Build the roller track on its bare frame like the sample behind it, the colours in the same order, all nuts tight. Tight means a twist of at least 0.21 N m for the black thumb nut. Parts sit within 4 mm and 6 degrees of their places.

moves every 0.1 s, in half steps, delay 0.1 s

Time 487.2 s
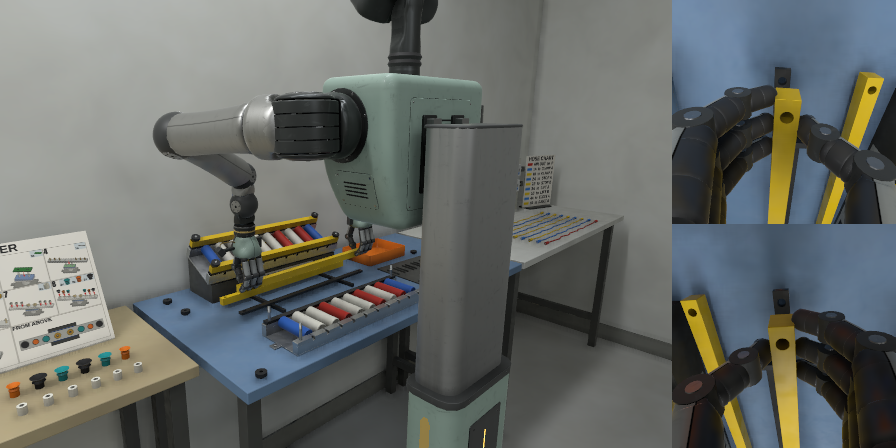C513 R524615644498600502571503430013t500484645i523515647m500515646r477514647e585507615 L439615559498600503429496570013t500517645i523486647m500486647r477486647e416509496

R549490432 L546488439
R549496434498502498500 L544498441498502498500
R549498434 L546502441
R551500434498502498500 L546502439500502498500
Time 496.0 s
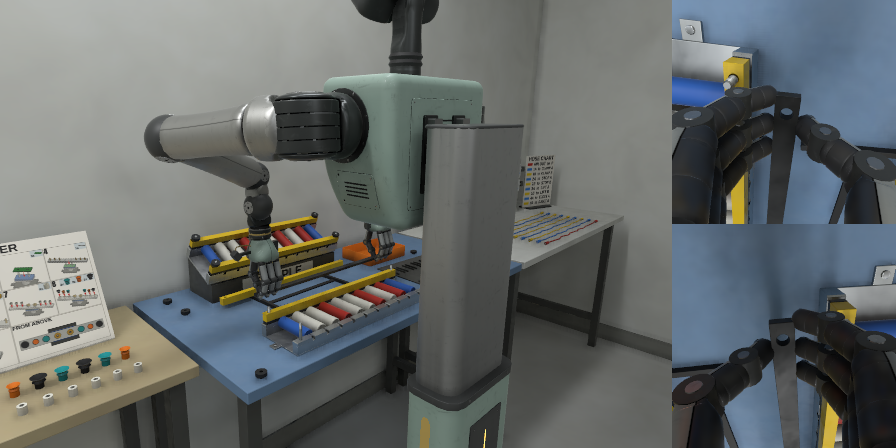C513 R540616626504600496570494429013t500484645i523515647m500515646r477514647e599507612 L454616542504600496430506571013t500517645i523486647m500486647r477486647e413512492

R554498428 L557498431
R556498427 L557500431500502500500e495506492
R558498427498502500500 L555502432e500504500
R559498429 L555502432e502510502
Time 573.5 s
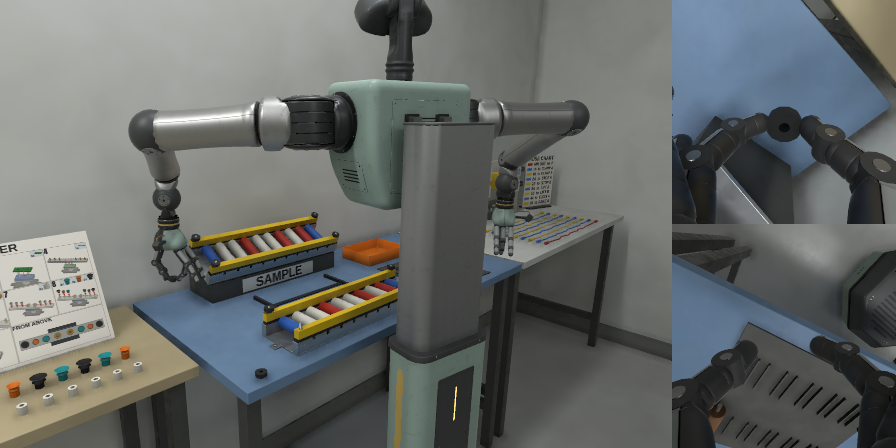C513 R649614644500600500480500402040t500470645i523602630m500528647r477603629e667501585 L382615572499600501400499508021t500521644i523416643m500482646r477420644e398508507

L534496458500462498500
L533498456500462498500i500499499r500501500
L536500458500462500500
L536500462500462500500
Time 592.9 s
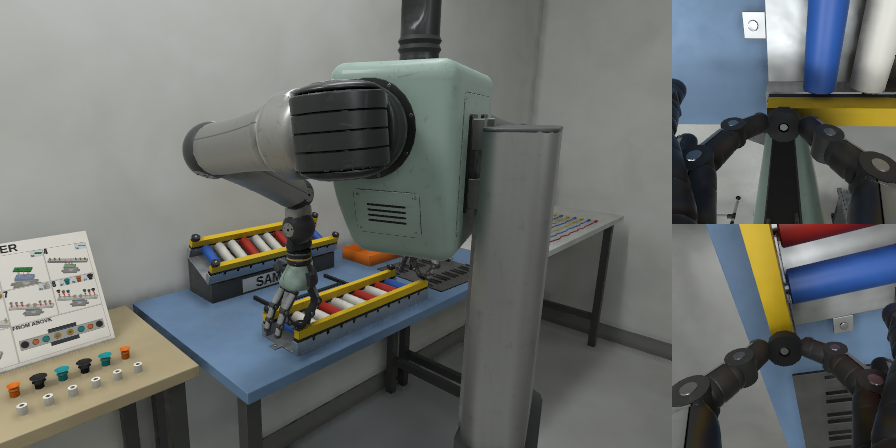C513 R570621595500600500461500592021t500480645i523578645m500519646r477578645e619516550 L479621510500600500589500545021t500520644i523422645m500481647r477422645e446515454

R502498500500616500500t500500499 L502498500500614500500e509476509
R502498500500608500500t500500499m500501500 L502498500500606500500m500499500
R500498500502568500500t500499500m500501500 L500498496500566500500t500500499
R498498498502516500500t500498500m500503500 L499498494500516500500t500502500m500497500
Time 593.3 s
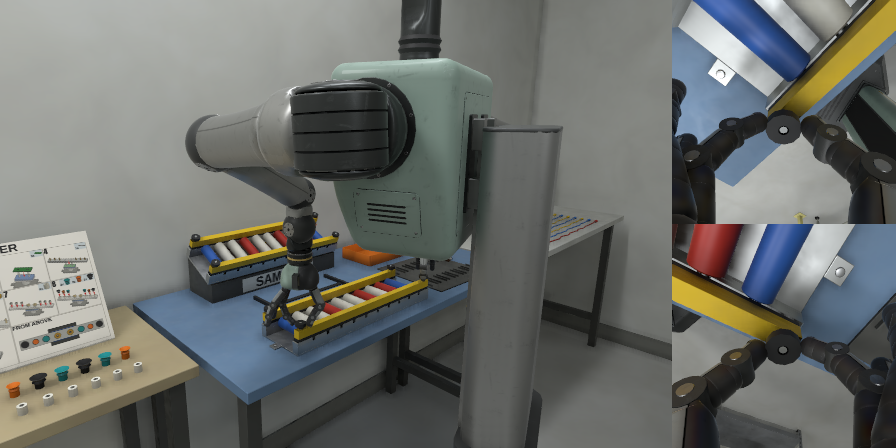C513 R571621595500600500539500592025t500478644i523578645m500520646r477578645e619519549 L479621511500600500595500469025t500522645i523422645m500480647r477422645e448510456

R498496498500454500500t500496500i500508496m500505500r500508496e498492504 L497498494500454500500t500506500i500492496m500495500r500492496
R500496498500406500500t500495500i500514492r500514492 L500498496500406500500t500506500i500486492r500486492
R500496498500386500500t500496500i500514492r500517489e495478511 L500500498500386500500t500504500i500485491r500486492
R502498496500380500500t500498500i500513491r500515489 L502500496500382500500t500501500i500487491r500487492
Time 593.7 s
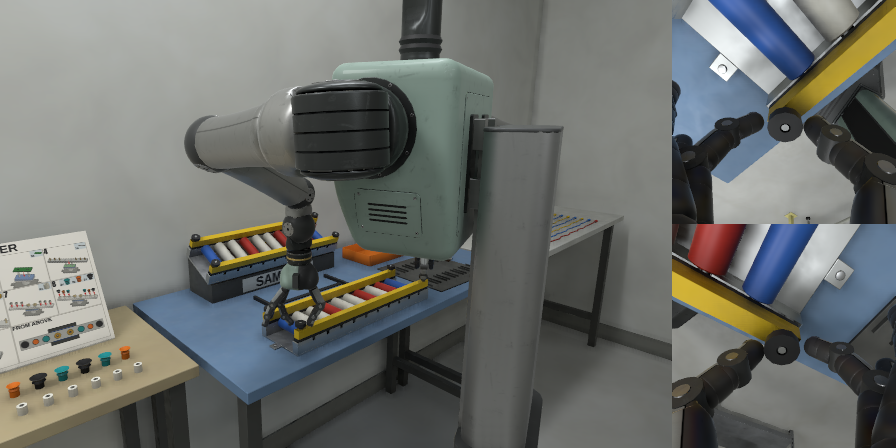C513 R570621595500600500498500600033t500474645i523587641m500524646r477587641e619516551 L479621510500600500599500510034t500527645i523413641m500475647r477414640e446515454

R502498496500382500500i500512491r500511492e493480511 L504498496500382500500i500488491r500490494e497530492
R502498496500386500500i500510492 L504498496500386502500i500491493r500492494
R502498496500386500500r500504497 L502498498500386502500i500494495r500493495
R502498498500382500500r500503498e489482513 L500498498500382500500i500497497
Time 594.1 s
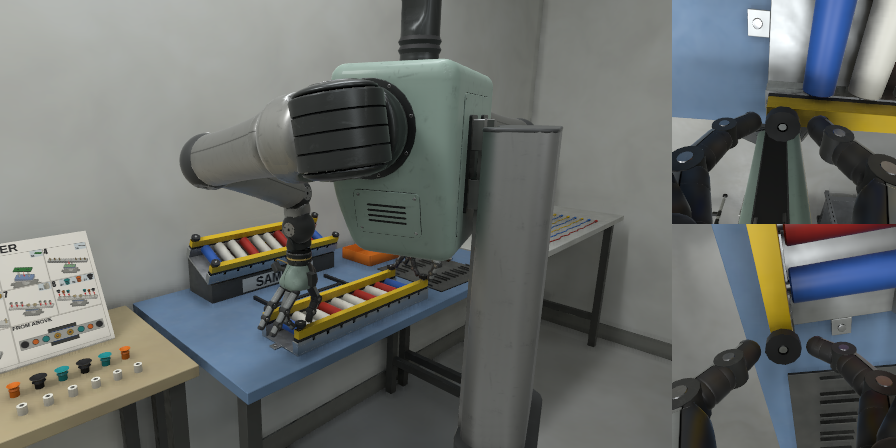C513 R571621595500600500422500563035t500473645i523600631m500525646r477600631e617511553 L479621510500600500556500583035t500527645i523400631m500475647r477401632e445522451

R500498498500382500500 L500498496500382500500
R500498498500382500500e491484511 L502500496500382500500r500496496e504512500
R502498496500384500500 L502500498500384500500e502500502
R502498498500386500500 L502498498500386502500i500499500e505492508
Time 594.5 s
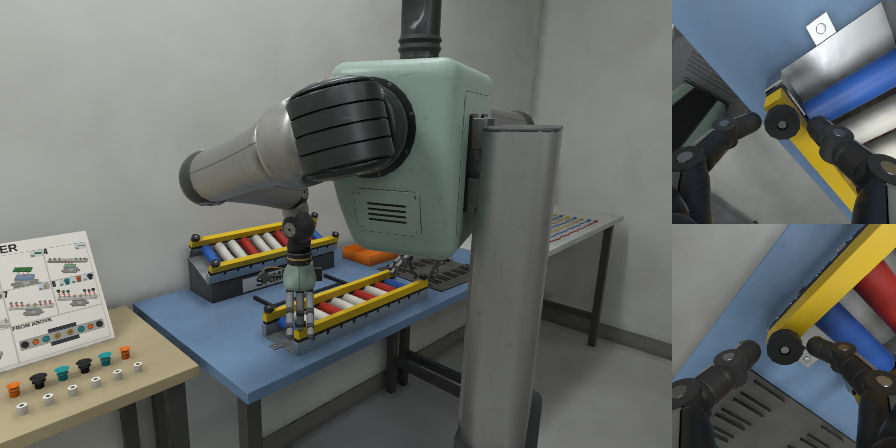C513 R571621595500600500402500480035t500473645i523602630m500525646r477603629e616507554 L479621510501600500472500596035t500527645i523398629m500475647r477400631e445526450

R502498498500386500500 L502498496500386502500r500496496e504498504
R502498498500388500500 L502498498500388500500r500496496e504498504
R502498498500388500500 L500498498500388500500e504500504
R500498498500386502500 L500498496500386500500e502502502
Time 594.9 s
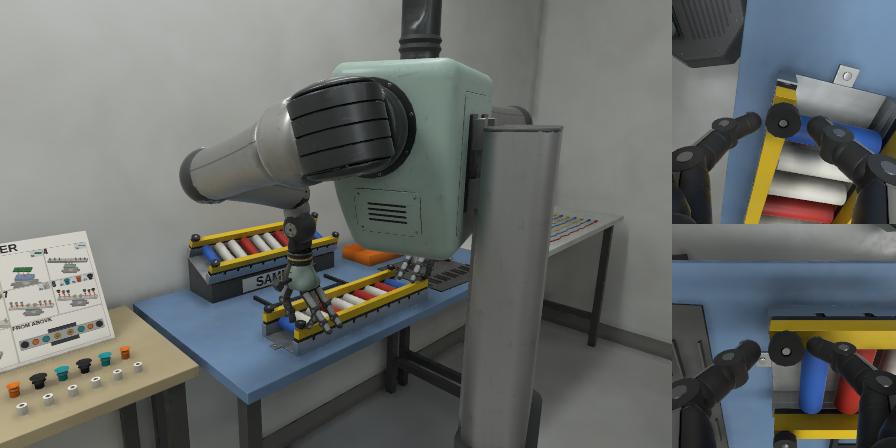C513 R571621595500600499450500413035t500473645i523602629m500525646r477603629e615504556 L479621510500600500409500542035t500527645i523397629m500475647r477400632e445525450

R502498496500388500500 L502498496500386500500e502500502
R502496498502386500500 L502498496500386500500e502502500
R502496498500384500500 L502498496500386500500e505496506
R500498496500382500500 L500500496500382500500e502498502
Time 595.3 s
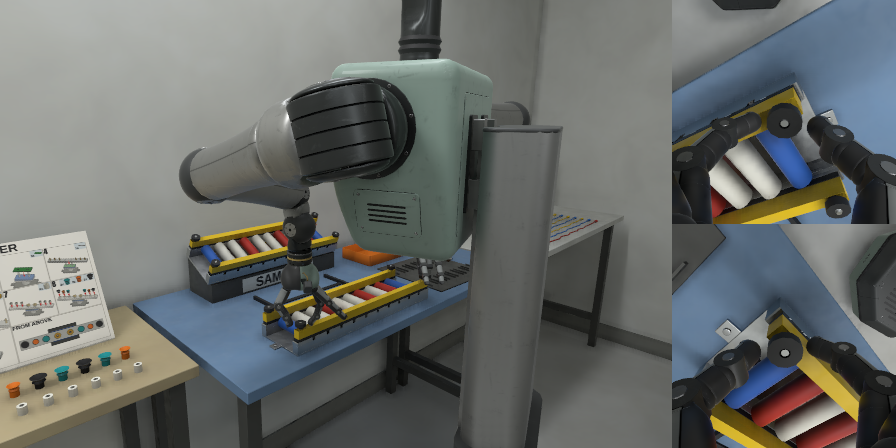C513 R571621596500600500532500405035t500473645i523602629m500525646r477603629e613501557 L480621510500600500409500459035t500527645i523397629m500475647r477400632e445525450

R500498496500382502500 L500500498502382500500e502502502
R500498498500382502500 L500498498502382500500e502498504
R502498498500384500500 L502498496500384500500e502502500
R502498496500384500500 L502498498500384500500e504500504
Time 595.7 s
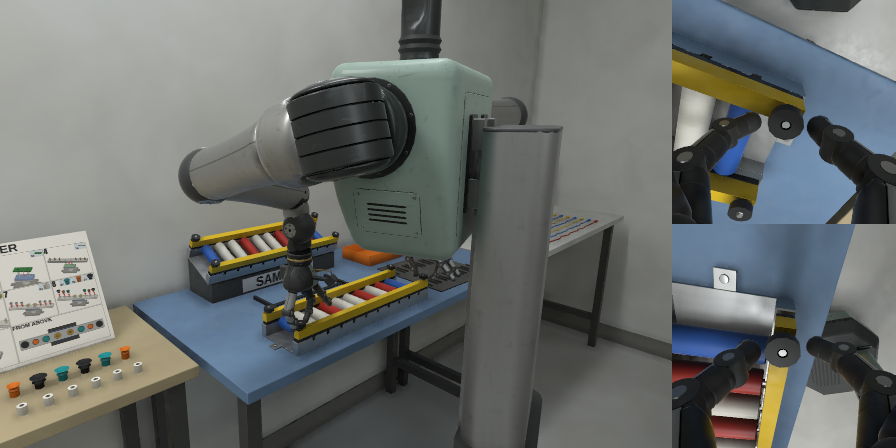C513 R571621595500600500589500455035t500473645i523602629m500525646r477603629e612499558 L479621510500600500462500407035t500527645i523397629m500475647r477400632e445525450

R502496496500386500500t500502500m500498500 L500498498500384500500t500497500m500504500r500497497
R500496498500384500500t500504500m500496500 L500498498500382500500t500495500m500505500e506520497
R502498496500404500500 L502498496500404500500m500505500
R502498496500450500500t500504500m500496500 L502498496500452500500t500496500m500505500
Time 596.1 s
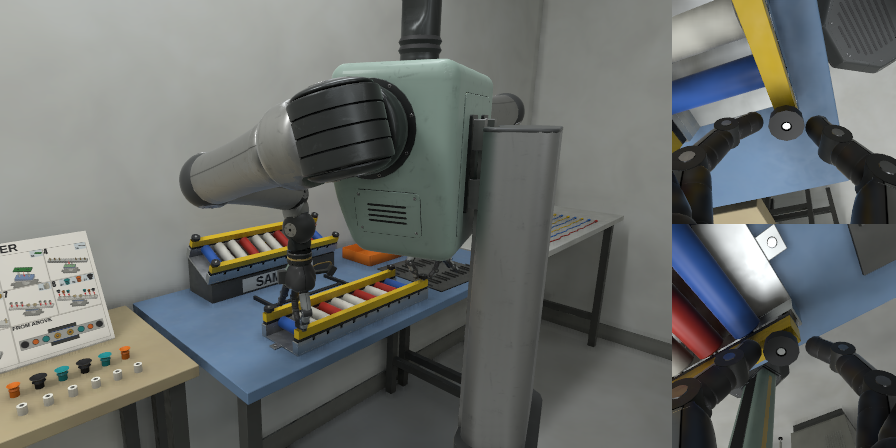C513 R571621595501600500588500547031t500475645i523602629m500523646r477603629e610496559 L479621510500600500555500416029t500525645i523397629m500478647r477401632e445529449

Rt500504500m500496500 L502498498502486500500t500501500m500505500
Rt500504500m500496500 Lm500506500
Rt500499500m500496500 Lt500495499i500501501m500507498r500497497
Rm500496500 Lt500489497i500504503m500514494r500501500
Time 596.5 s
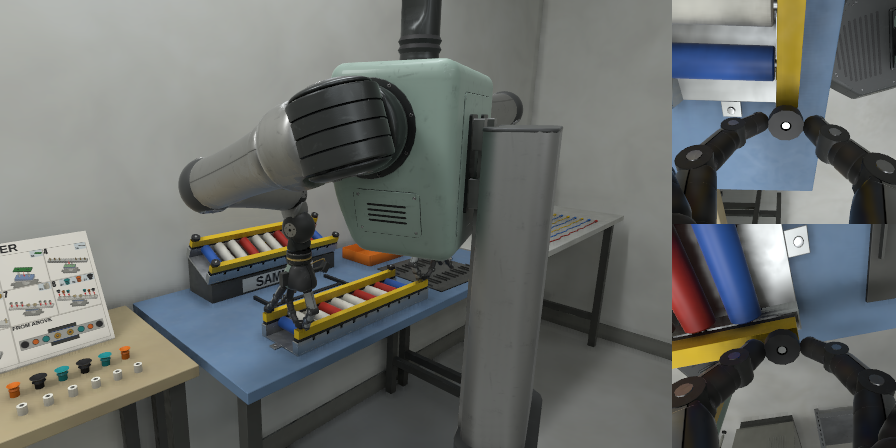C513 R571621595501600500581500558024t500477645i523602629m500519646r477603629e610496560 L479621510500600500565500424026t500525645i523397629m500481647r477401632e445529449

R502498498500522500500t500503499m500497499 L502498498500522500500t500484495i500507506m500520491r500503503e503478512
R502498498500566500500t500509497i500496503m500490496r500497502 L502498498500568500500r500505504e502456518
R500498498502602500500t500515496i500494505m500483493r500494505 L500498498500604500500t500485495i500506505m500520492r500505503
R500498498502616500500t500515495i500494505m500482492r500494505e508514495 L500498498500616500500i500506505r500505503
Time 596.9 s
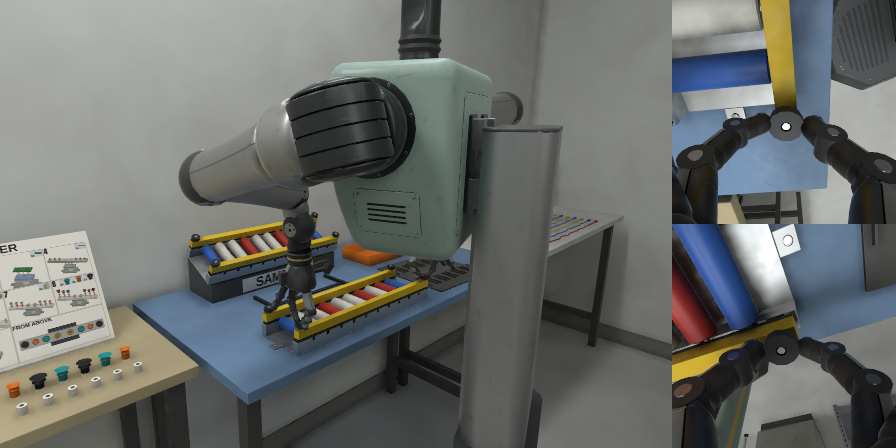C513 R571621595501600499596500529022t500478644i523600631m500517646r477601631e611497559 L479621510500600500537500407022t500522645i523403634m500483646r477406636e445523451

R502496498502618500500i500494505m500482492r500494505 L500498498500618500500i500507505r500505503
R502496500500616500500i500494505m500481492r500494505 L500498498500616500500r500507504
R502498500500618500500i500493505r500493505e504516498 L500496498500616500500
R502496500500618500500i500493504r500493505 L500496498502618500500r500507504
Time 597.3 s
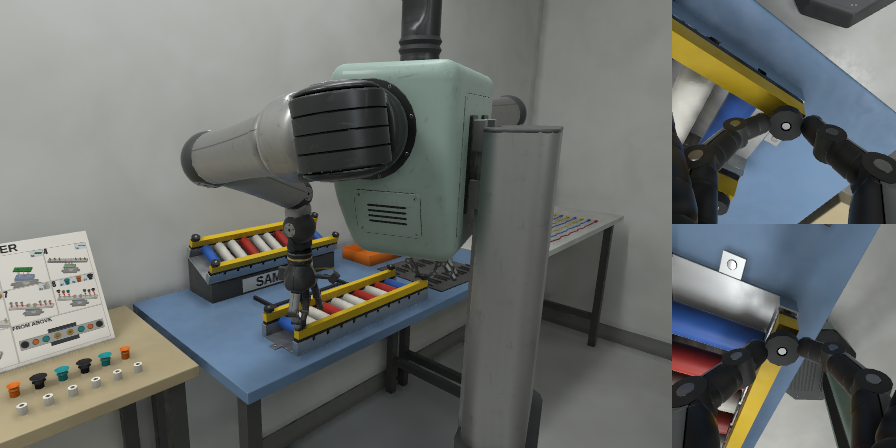C513 R571621595500600499584499446020t500479644i523593637m500517646r477594636e612500558 L480621510500600500452500412021t500522645i523412641m500483646r477413641e446515454

R502496500502616500500i500493504 L500498498502616500500r500506503
R502498500502614498500i500493504r500496503e502514500 L498498500500612502500
R502498500500612498500i500493504 L498498500500612502500e516474514
R504498500500612500500i500493504r500499500 L498498500500612500500m500520491r500503501e507492505
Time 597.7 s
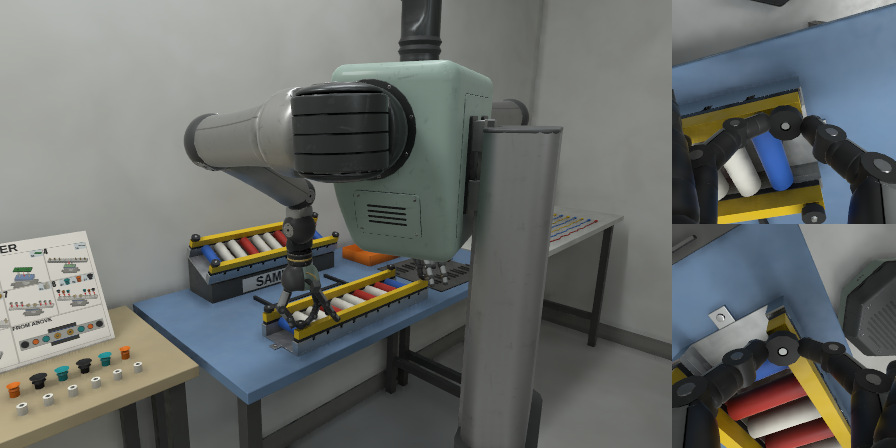C513 R570621595500600500513500401020t500479644i523585642m500517646r477588641e614502557 L480621510500600500402500478021t500521645i523414642m500482647r477419644e448509456

R504498500502612500500 L498498500500612500500e502504502
R504496500502610500500 L498498500502610500500e500508502
R504496500500612500500 L500498502502610500500e502502502
R504498500500614500500 L500496502502614502500e502504502
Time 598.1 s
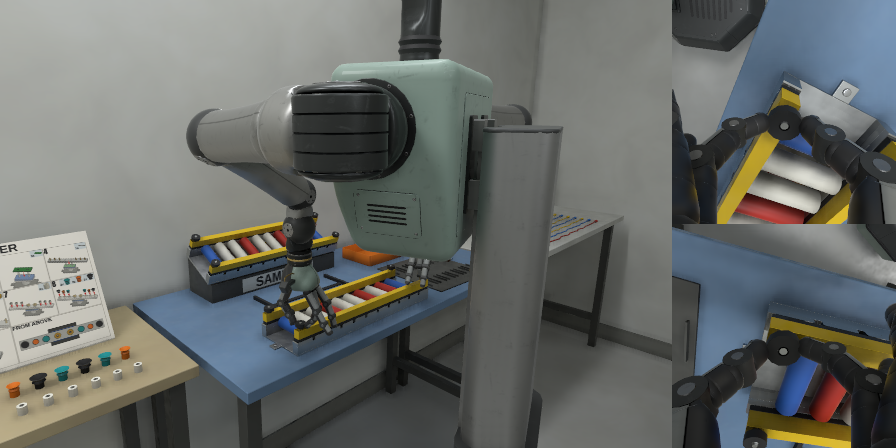C513 R570621595500600500436500423020t500480644i523579645m500518646r477583644e615505555 L479621509501600500418500558021t500520644i523414642m500482647r477422645e447509456

R504498502500616498500 L502496500502616502500e502502502
R504498500500616498500 L502498500500614500500e504500502
R504498500500612500500 L502498500500612500500e504502504
R504498500500612500500 L502498500502612500500e502502504
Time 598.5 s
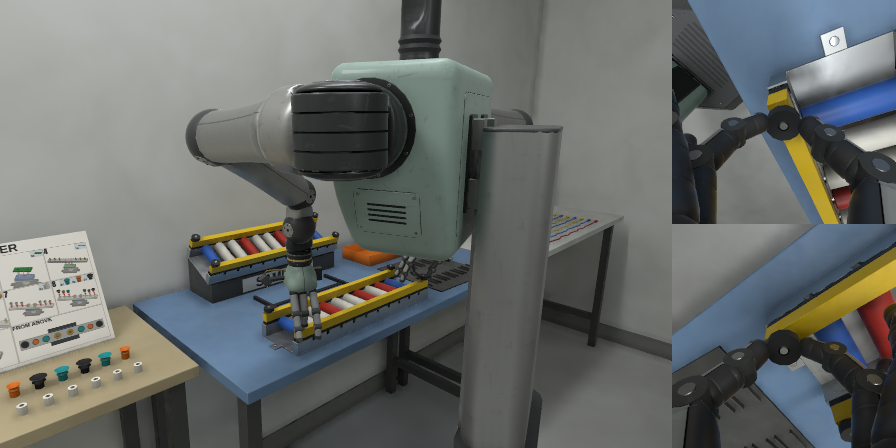C513 R570622595500600499400500498020t500480644i523579645m500518646r477582644e617509554 L479621509500600500490500600021t500520644i523414642m500481647r477422645e447509456

R504498498500610498500 L502498500502610500500e502504504
R504498498502612498500 L502498502500612500500e506500503
R504498500502612500500t500510497m500482493r500505497 L502498502500612500500t500490496i500498498m500519492e506498503
R504498500500610500500t500504499m500492498r500502499 L502498500502612500500t500496499i500499499m500508498e502502504
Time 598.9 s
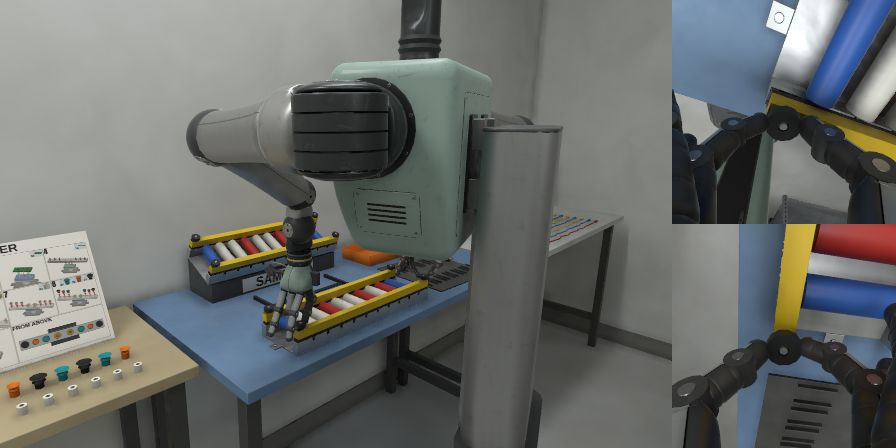C513 R570622595500600500431500572020t500480644i523579645m500518646r477582644e618513552 L479621510500600499567500574021t500520644i523414642m500481647r477422645e448509456

R504498500500612500500t500500499m500501500r500500501 L502498500502612500500t500501500i500499500m500501500e500506500
R502498498500614498500t500500499 L500498500502612500500m500499500e505492506
R502500498500614500500t500500499m500501500 L500498500500614500500t500501500
R502498498500580500500t500499500m500501500r500499501 L502498498500582500500t500501500m500499500
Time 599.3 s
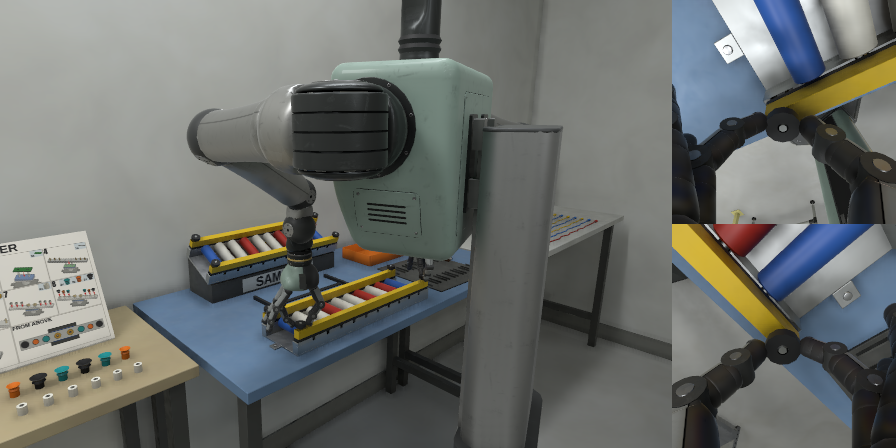C513 R570622595500600500498500600024t500478644i523579645m500519646r477582644e618516551 L479621510500600500600500510024t500521645i523415643m500480647r477422645e448508456

R500496498500534500500t500498500i500506497m500503500r500505497 L502498496t500503500m500498500r500498499e504494504
R498496498500474500500t500496500m500505500r500505497e496500504 L500498496500472500500t500506500i500495497m500495500r500493497e487536487
R498498498500418500500t500496500 L500500496500418500500i500490493r500485492e477572476
R500498496500388500500i500502499 L498500496500388500500t500503500i500488491r500484490
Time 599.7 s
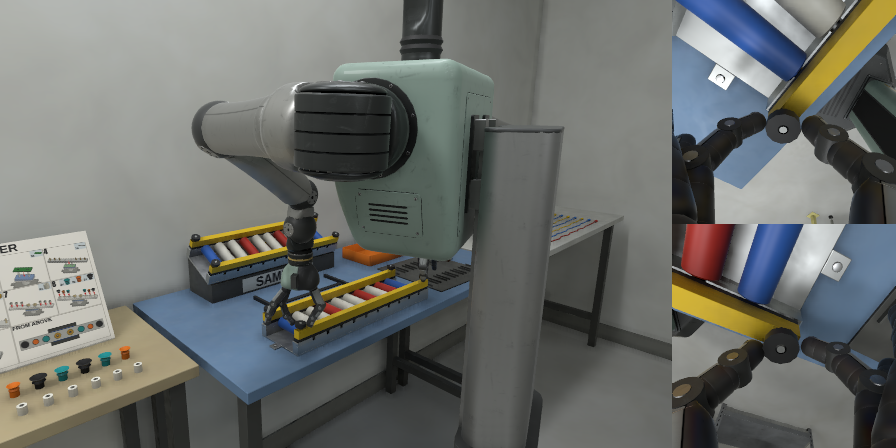C513 R571622595500600499516500599030t500475644i523584643m500523646r477584643e618517551 L480621510500600500600500491031t500525645i523411640m500477647r477418643e447512455

R502498496500380500500t500499500i500509494r500510493 L500500496500380500500i500491493r500487491
R502498496500384502500i500512492m500501500r500508495e493480511 L502498496500384500500i500493494r500489492
R502498498500384502500i500512492r500513491 L504498498500384500500i500493494
R504498498500386500500i500511492r500508494e491482511 L502498498500386502500i500496496r500495496
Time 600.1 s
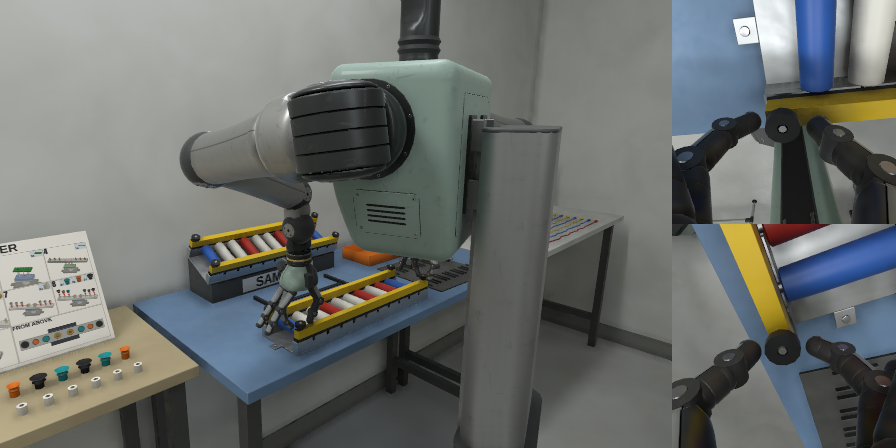C513 R570622595500600499434500575034t500473644i523593637m500525646r477590639e617512553 L479621510501600500570500571035t500527645i523402633m500474647r477401632e445521451

R502496496500384500500i500507494 L502498498500384502500i500496496r500498498
R498496498500382500500r500504497e491484511 L500500498500382500500i500496497e504520498
R500498496500384500500i500503497 L502500496500384500500i500498498e502510500
R502498498500386502500i500504496r500504497 L502498496500386500500i500496496e502496504
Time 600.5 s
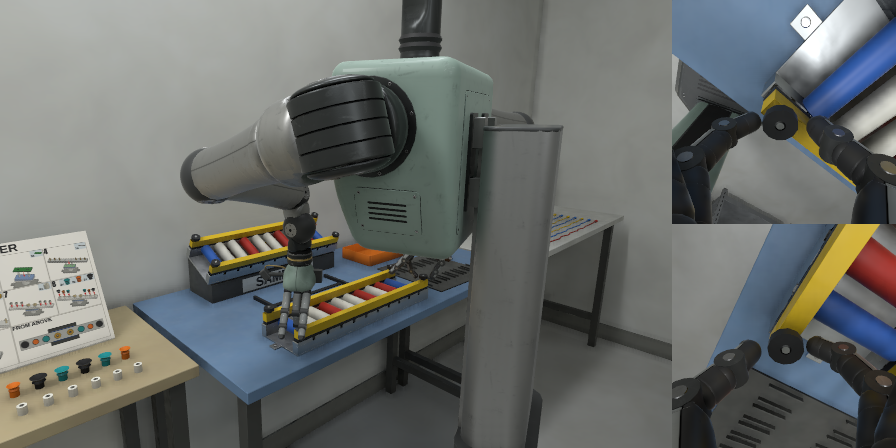C513 R571622595500600500400500499034t500473644i523599632m500525646r477596635e616508554 L479621510500600500491500600035t500527645i523400632m500474647r477398630e445526450

R504498498500386500500i500504496r500504496 L502498496500386500500i500498498e502498502
R502498498500386500500i500503498r500504496 L502498496500386500500e502500502
R500498496500386500500r500504496 L502498496500388500500e504506502
R500496496500386500500i500504497 L500496498500386500500e504498504
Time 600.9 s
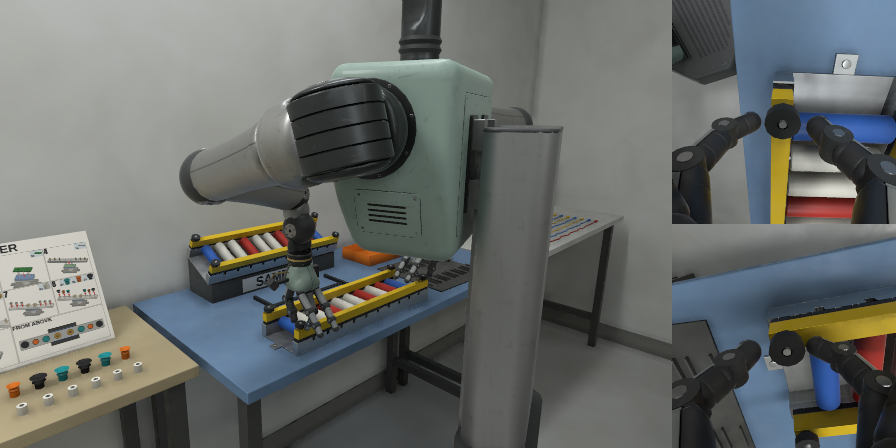C513 R571622595500600499435500424034t500473644i523600631m500525646r477600631e615505556 L480621510500600500420500559035t500527645i523397629m500474647r477398629e445526450

R500496498500386502500i500502498 L500498498500384500500e504498504
R502498498500384502500 L500498498500382500500e502496504
R502498498500382500500 L502500496500382500500e502498504
R502498498500380500500i500502498 L502500496500382500500e504502504
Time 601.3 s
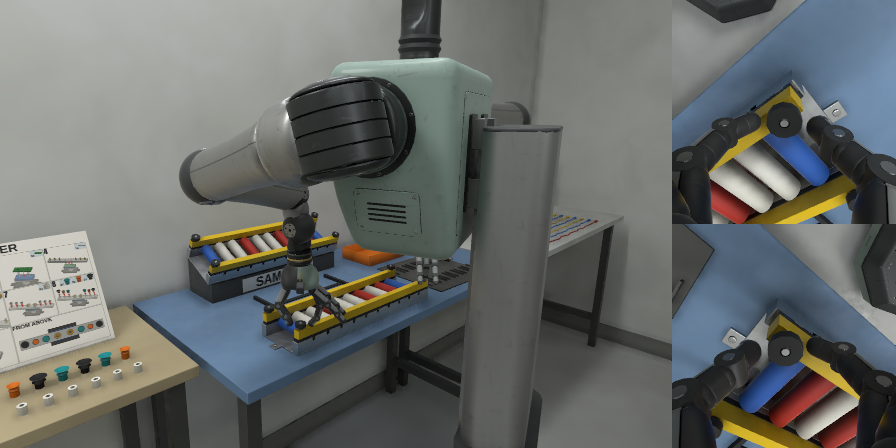C513 R571622595500600499515499401034t500473644i523601631m500525646r477603629e613502557 L479621510500600500403500477035t500527645i523397629m500474647r477398629e445525450

R500498498500380500500 L502498498500380500500e504500504
R500498498500382502500 L500498498500382500500e504504502
R502498496500384502500 L500498496500386500500e502500502
R502496496502386502500 L500498496500386500500e502496504
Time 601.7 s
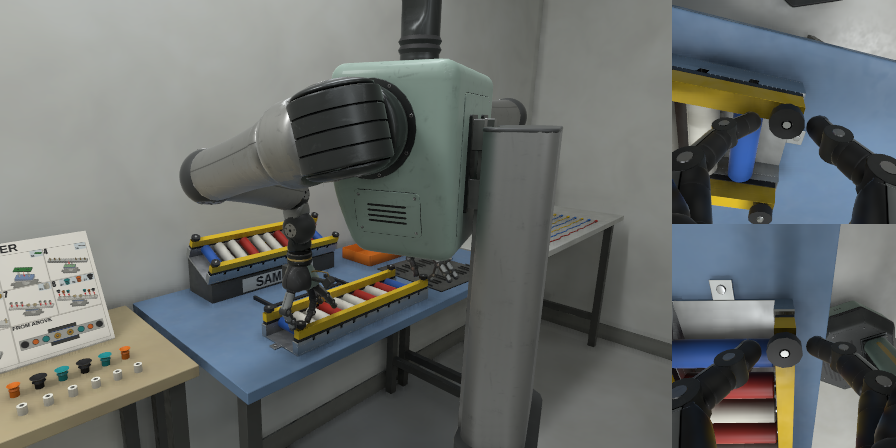C513 R571622596500600499586499450034t500473644i523601631m500525646r477603629e612499558 L479621510500600500456500410035t500527645i523397629m500474647r477398629e445526450

R502498496502388500500 L502498496500386500500e502500502
R502498498500386500500i500502498m500498500 L502498496500386500500t500498500m500503499e504504502
R500498498500382500500t500504500m500495500 L500498496500384500500t500496500m500506499e502504500
R502498496500394500500 L500498498500394500500
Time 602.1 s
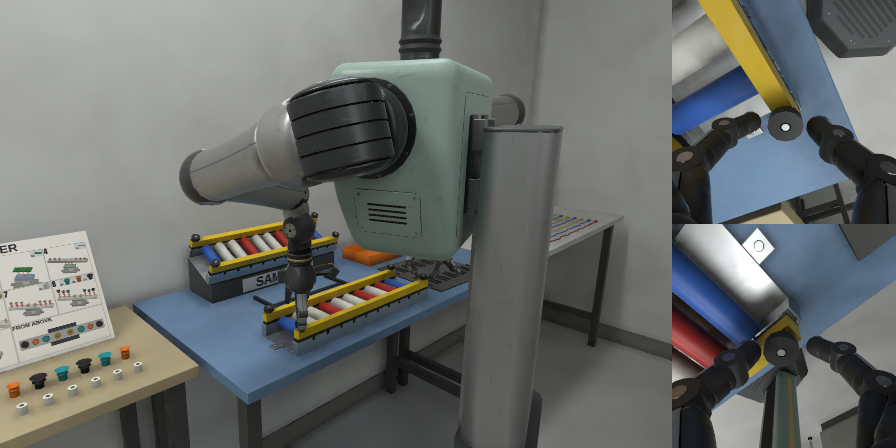C513 R571622595500600500595500532034t500473644i523600631m500524646r477603629e610497559 L479621510500600500539500408033t500526645i523397629m500476647r477398629e445526450

R500498496500436500500m500495500 L502498498500436500500t500496500m500504500
Rt500504500m500495500 L502498498502478500500t500496500m500504500
Rm500495500 Lt500496500m500504500
Rt500501500m500495500 L502498498500500502500t500501500m500504500
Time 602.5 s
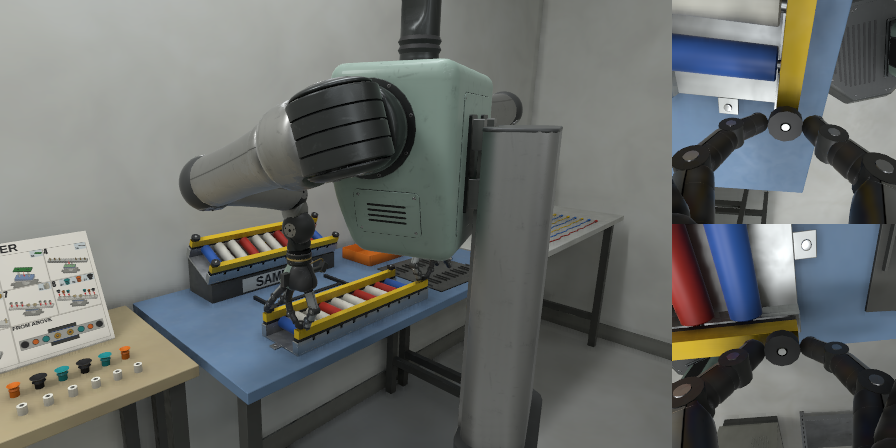C513 R571622595500600500575500566024t500477644i523600632m500519647r477603629e610496560 L479621510500600500572500430024t500523645i523397629m500481646r477398629e445528449

R502498496500500500500t500502499m500495498r500499501 Lt500498499m500503499
Rt500507498i500500499m500488495r500497503 Lt500492498i500504504m500511496r500504503
R502498498500512500500t500513496i500497503m500481492r500494505 L500500496500512500500t500486495i500506505m500518492r500506505
R502498498500554500500t500513496i500494505m500481492r500494505 L502498496500554500500t500486495i500506505m500519492r500506505e501480508
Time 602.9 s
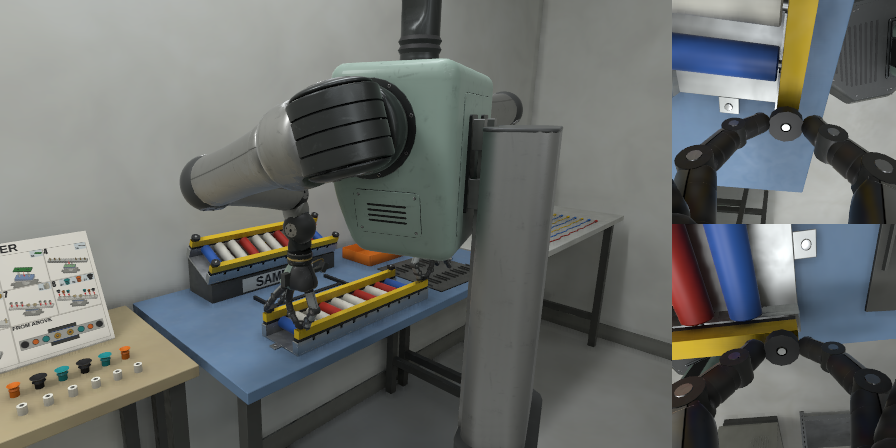C513 R571622595500600500576500566022t500478644i523598633m500517646r477601630e610496560 L479621510500600500571500430022t500522645i523399630m500482646r477400631e445528449

R500496498500596500500t500514496i500494505m500481492r500494505 L502498496500598500500t500486495i500506505m500519492r500506505
R500496498502614500500i500494504m500481492r500494505e508512495 L500498498500616500500i500506505r500506505
R502498498502618500500i500495503r500493505 L500498498500618500500i500507505r500507505
R502498500500620500500t500513495i500496502r500493505 L500498498500618500500r500507504e505456513
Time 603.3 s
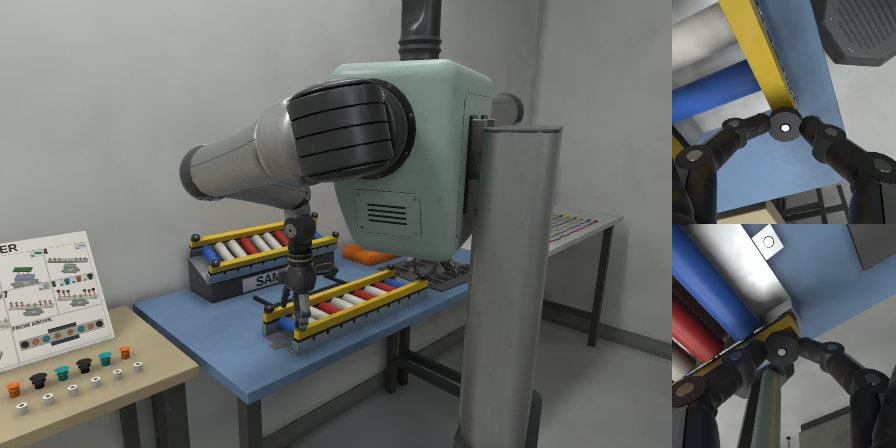C513 R571622595500600500600500502020t500479645i523591638m500517646r477594636e611498559 L479621510500600500508500400020t500521644i523406636m500483646r477406636e445521452

R502498500500620500500i500494503r500493504e504516498 L500498498500620500500i500504503r500507504
R502498500502618498500i500493504r500493504 L498498498500618500500i500505503r500507504
R502498500502618498500i500493504m500480492r500494503 L500498498500618500500r500507504
R502498500500620500500i500493503r500494503e504514498 L500498500500620500500i500502501r500507504e518456518
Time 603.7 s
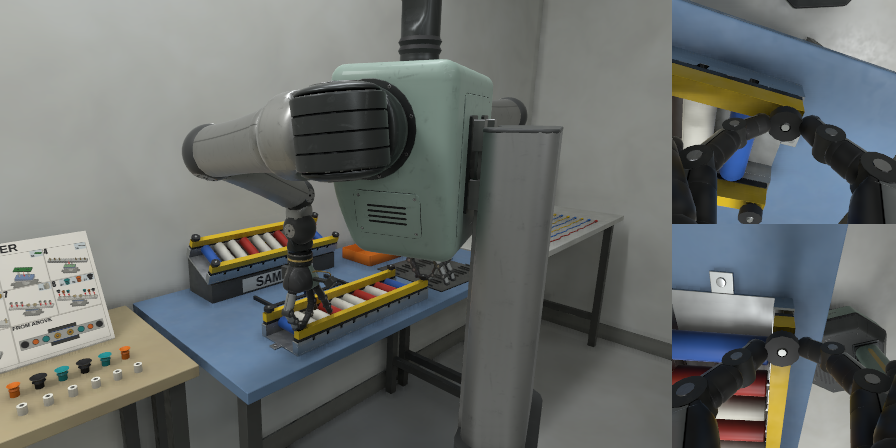C513 R571622595500600500564499423020t500479644i523585642m500517646r477586641e612500558 L480621510500600500428500431020t500521644i523412641m500483646r477415642e446513455

R502498500500620500500r500494503 L498498500500618500500i500502501e516466514
R504498502500618500500 L500498500500616500500i500503501r500504501e511482509
R504498502502614498500i500498501r500496502 L500496500502614500500e502496504
R502498500502614498500 L500496500502614500500i500503502r500502500e502498504
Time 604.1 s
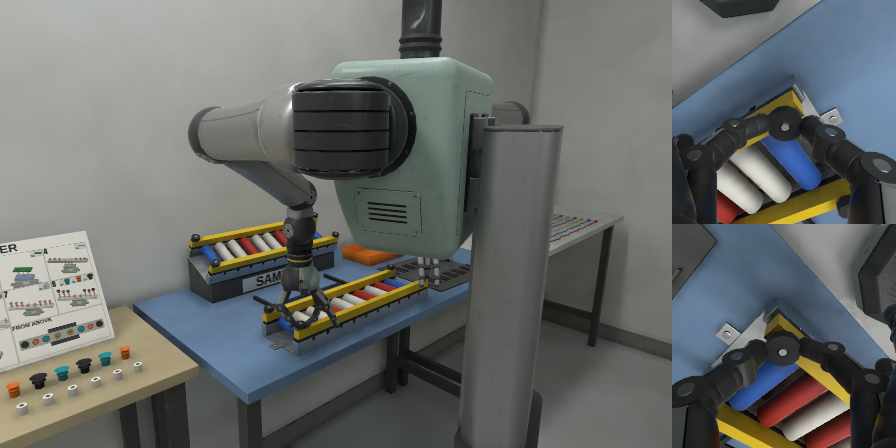C513 R570622595500600499482499402020t500479644i523578644m500517646r477580644e614504556 L480621509500600500401500511020t500521644i523416643m500483646r477422645e448507456

R502498500500614500500 L500498500500614500500i500504502m500520492e502506500
R504498500500612500500 L500498500500614502500e504502502
R504498500500614500500 L502498500502614500500i500501500e502500502
R504498500502614498500 L502498500502614500500i500501500e502502504
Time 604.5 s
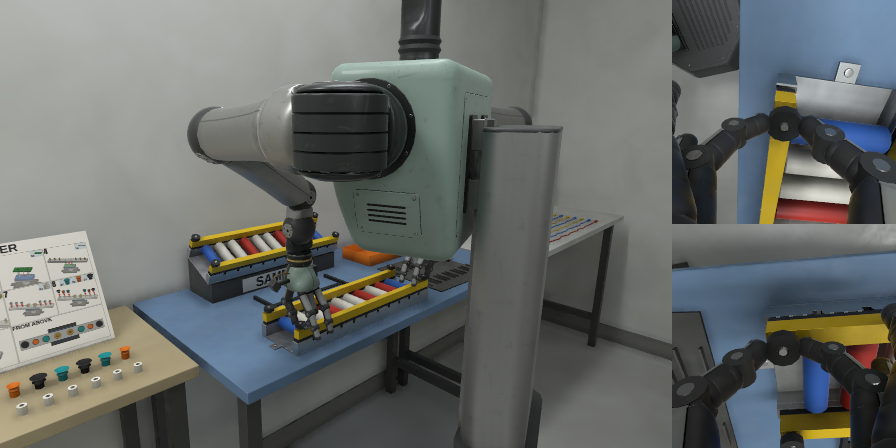C513 R570622595500600499415499447020t500479644i523577645m500517646r477578645e616507555 L479621509500600500443500582020t500520644i523420645m500482646r477423645e448507456

R504498500502614498500 L502498500500614500500i500502500e504502502
R504498498500614500500 L502498500500614500500e507498505
R506498497500612500500 L502498500502612500500e502498504
R504498498500614498500 L504498500502614500500e502502504
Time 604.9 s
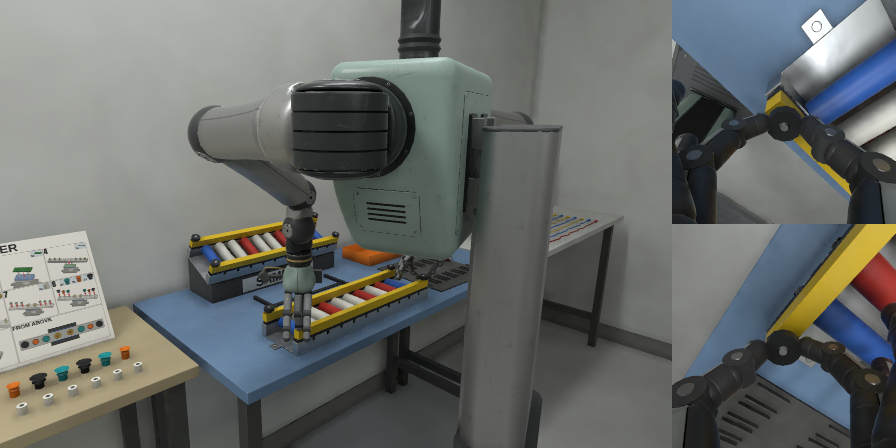C513 R570622595500600500404500529020t500480644i523577645m500517647r477578645e617511553 L479621509500600500524500597020t500520644i523422645m500482646r477423645e448507456

R504498498500614498500 L504498500500614500500e504506504
R504498498500612500500t500506498m500489496 L502498500500612500500t500494498m500511497e504502502
R504498498500614500500t500501500m500500501 L504498500502614500500t500499500m500501500e502500502
R504498498500614500500t500499500m500501500 L502498500502614500500t500501500m500499500e505496506
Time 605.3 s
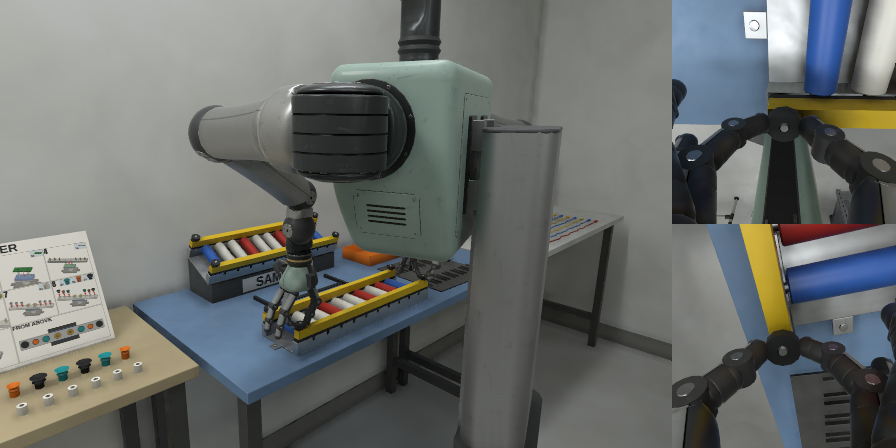C513 R570622595500600500458500591021t500479644i523577645m500518647r477578645e618515551 L479621510500600500588500547021t500520644i523423645m500482646r477423645e448507457

R504498498500614498500 L502498498500614500500e507496507
R502498498500596498500t500499499m500500499 L502500498500596500500t500501500
R498498498500552500500m500500499 L500500498500552500500t500501500i500498499m500500499r500498499
R496498498502496502500t500496500i500502499m500505500r500502499 L500498498500498500500t500505500i500495498m500496500r500495498e496520496
